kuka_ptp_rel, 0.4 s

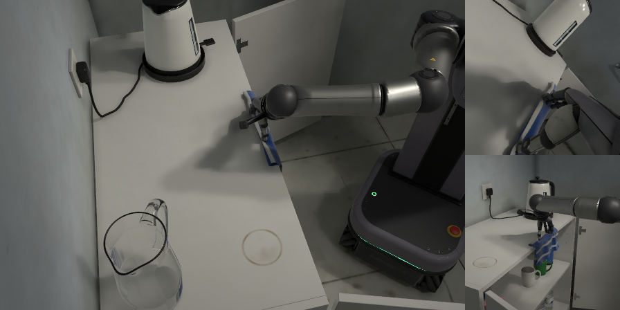R joints 100 -15 -80 78 41 -75 78, 448 -443 812, -1 -2 -100, -68 -73 2, 81, tips 13 -7 103, 18 89 104, 4 89 105, -11 90 103. Torso joints 586. Camera 1133 -78 1654, -52 -34 -78, -54 84 -1

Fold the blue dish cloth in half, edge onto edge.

PTP_REL {A1 -0.32, A2 1.42, A3 -0.03, A4 -2.34, A5 -0.12, A6 -0.64, A7 0.66}
